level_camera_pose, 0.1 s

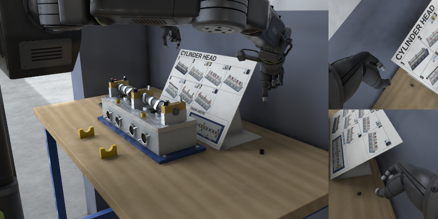R 281 261 933, 1 100 0, 30 0 95, 17, tips 12 19 104, 12 60 105, 6 36 63, -8 34 55, -18 33 49. L 25 169 1417, 0 100 0, -98 0 -21, 16, tips 13 -19 104, 13 -60 106, 6 -36 62, -9 -34 55, -18 -33 50. Base. Camera 442, -1 30 95, 100 3 0
R570565483501600500530500595017t500500500i500500500m500500500r500500500l500500500 L506542604500600500402500479016t500500500i500500500m500500500r500500500l500500500 B500500500

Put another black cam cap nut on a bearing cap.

R571568483501600500529500596017r500500501l499500500 L507545604500600500402500479017m500500501l501500499
